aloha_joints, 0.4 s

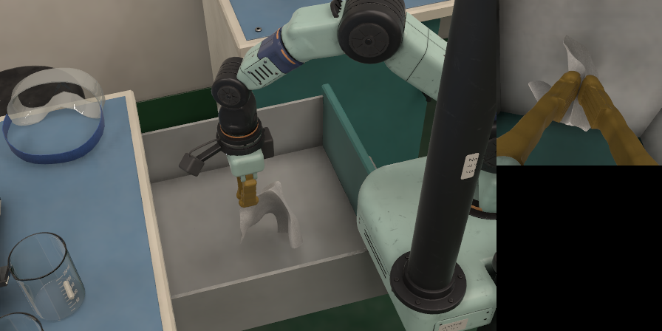R joints -63 42 87 0 50 -27, 217 305 148, 0 0 -100, 100 0 0, 1. Torso joints 580. Camera -449 408 889, 70 -11 -71, -23 -97 -7
[-1.096, 0.738, 1.525, -0.004, 0.879, -0.474, 0.01, 0.580]

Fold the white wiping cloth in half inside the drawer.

[-1.073, 0.784, 1.524, -0.004, 0.834, -0.497, 0.04, 0.580]
